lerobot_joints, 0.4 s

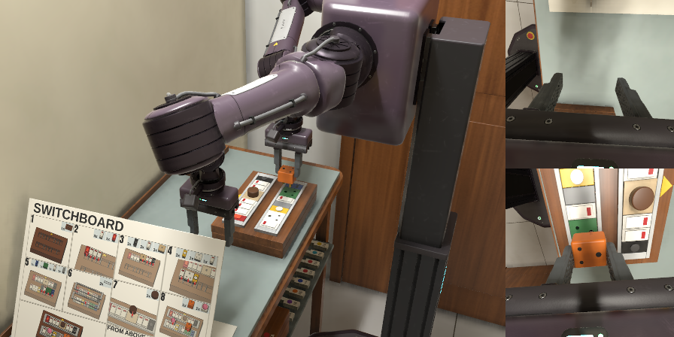R joints 81 30 -115 128 -70 -24 94, 259 -96 142, -1 0 -100, 100 1 -1, 41. L joints 96 71 -123 134 -68 -17 -120, 294 261 180, 0 0 -100, 100 2 0, 70. Torso joints 846. Base. Camera -171 1081 935, 35 -77 -53, -91 -40 -1
{"right_j1.pos": 80.7, "right_j2.pos": 30.4, "right_j3.pos": -115.3, "right_j4.pos": 127.9, "right_j5.pos": -70.3, "right_j6.pos": -24.3, "right_j7.pos": 94.3, "right_grip.pos": 37, "left_j1.pos": 96.4, "left_j2.pos": 71.1, "left_j3.pos": -123.1, "left_j4.pos": 134.0, "left_j5.pos": -68.5, "left_j6.pos": -17.0, "left_j7.pos": -120.0, "left_grip.pos": 63, "t1.pos": 845.8, "forward.pos": 0.0, "left.pos": 0.0, "turn_left.pos": 0.0}

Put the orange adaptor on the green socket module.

{"right_j1.pos": 79.1, "right_j2.pos": 29.2, "right_j3.pos": -116.0, "right_j4.pos": 127.7, "right_j5.pos": -69.9, "right_j6.pos": -26.0, "right_j7.pos": 95.2, "right_grip.pos": 28, "left_j1.pos": 96.4, "left_j2.pos": 71.1, "left_j3.pos": -123.1, "left_j4.pos": 134.0, "left_j5.pos": -68.5, "left_j6.pos": -17.0, "left_j7.pos": -120.0, "left_grip.pos": 63, "t1.pos": 846.0, "forward.pos": 0.0, "left.pos": 0.0, "turn_left.pos": 0.0}
